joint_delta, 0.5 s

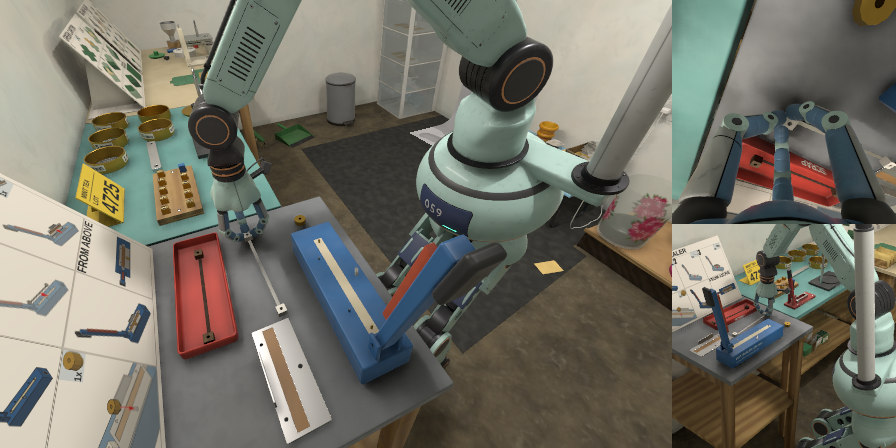R joints 21 37 99 6 35 -107, 454 -184 21, 0 0 -100, 15 99 0, 5, tips 0 -5 142, 13 4 145, -12 4 144. Torso joints 218. Base. Camera 586 342 498, -42 -61 -67, -81 58 -2

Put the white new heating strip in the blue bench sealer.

R501484501497516502511t500512492i467490476m533491476 B500500500
